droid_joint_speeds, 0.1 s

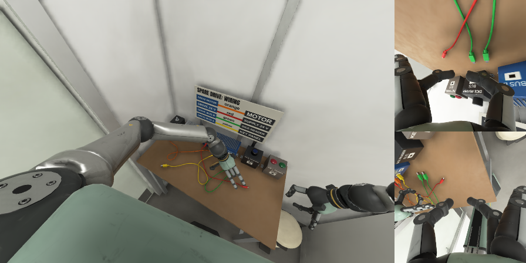R joints 96 77 -122 117 -49 5 -109, 410 -313 188, 6 37 -93, -56 -75 -34, 26, tips 0 -23 145, 23 100 132, 0 21 147, -23 103 129. L joints 60 23 -92 86 -46 -12 -7, 501 -54 92, 7 -49 -87, 84 50 -22, 19, tips 0 19 129, 23 -99 132, 0 -17 130, -23 -102 130. Torso joints 911. Base. Camera 128 25 814, 61 23 -76, 35 -94 0

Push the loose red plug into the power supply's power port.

[0.00, 0.00, 0.00, 0.00, 0.00, 0.00, 0.00, 0.79, 0.000, 0.000, 0.000, 0.000, 0.000, 0.000, 0.000, 0.000, 0.000, 0.000, 0.000, 0.000, 0.02, -0.58, -0.25, -0.48, 0.03, 0.19, -0.69, 0.85, 0.000, 0.000, 0.000, 0.000, 0.000, 0.000, 0.000, 0.000, 0.000, 0.000, 0.000, 0.000, 0.000, 0.000, 0.000, 0.00]
